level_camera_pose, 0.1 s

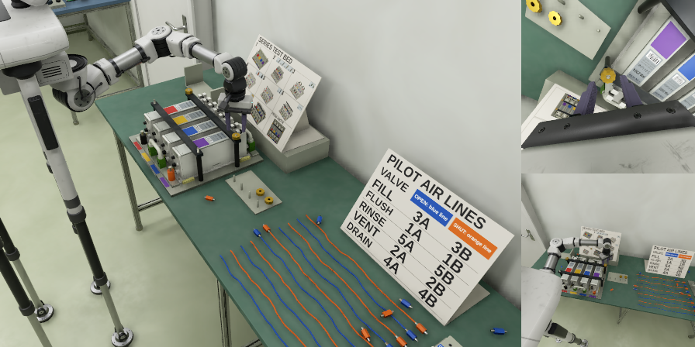R -80 898 1341, 0 100 1, -99 0 17, 42. Base. Camera 1082, 0 64 77, 100 -1 0
R480725585500600501401500517042 B500500500

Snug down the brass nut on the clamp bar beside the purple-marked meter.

R480726585500600500401500517042
